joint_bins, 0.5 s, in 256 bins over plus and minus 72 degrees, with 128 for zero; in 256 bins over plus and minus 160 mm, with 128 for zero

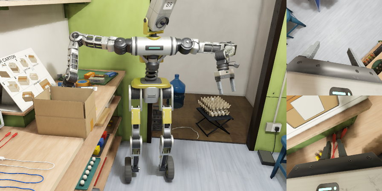R joints 49 105 -93 107 51 -70 137, 161 -641 42, -25 -57 -79, -91 41 0, 21. L joints 41 86 -40 124 67 -80 63, 407 399 179, 38 17 -91, 42 -91 1, 90. Torso joints 437. Base. Camera 1659 -185 675, -92 7 -38, 7 100 1

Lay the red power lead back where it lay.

127 126 126 124 127 132 128 47 128 128 128 128 128 128 128 209 128 128 128 128
